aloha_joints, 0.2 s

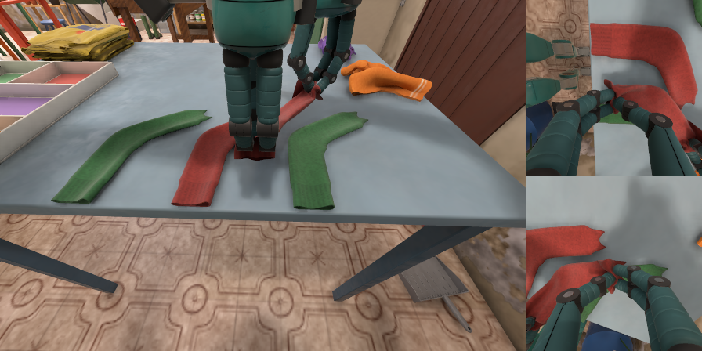R joints 96 39 -90 81 -83 74 -61, 511 -84 81, 0 0 -100, 50 -86 0, 0, tips 0 -7 144, 12 7 146, -12 7 146. L joints 118 32 -111 108 -76 53 88, 363 6 85, 0 0 -100, 100 -4 0, 0, tips 0 7 144, 12 -8 145, -12 -8 145. Torso joints 483. Base. Head 0 49. Camera 186 0 216, 66 0 -75, 0 -100 0
[2.052, 0.562, -1.930, 1.891, -1.321, 0.932, 1.529, 0.00, 0.000, 0.007, 0.144, 0.012, -0.008, 0.145, -0.012, -0.008, 0.145, 1.680, 0.689, -1.578, 1.412, -1.442, 1.295, -1.056, 0.00, 0.000, -0.007, 0.144, 0.012, 0.007, 0.146, -0.012, 0.007, 0.146, 0.483, 0.000, 0.000, 0.000, -0.002, 0.852]

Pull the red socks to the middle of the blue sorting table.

[2.057, 0.629, -1.972, 1.949, -1.342, 0.905, 1.511, 0.00, 0.000, 0.004, 0.143, 0.012, -0.005, 0.144, -0.012, -0.006, 0.144, 1.689, 0.618, -1.573, 1.360, -1.441, 1.299, -1.035, 0.00, 0.000, -0.002, 0.142, 0.012, 0.004, 0.144, -0.012, 0.004, 0.145, 0.483, 0.000, 0.000, 0.000, -0.002, 0.853]
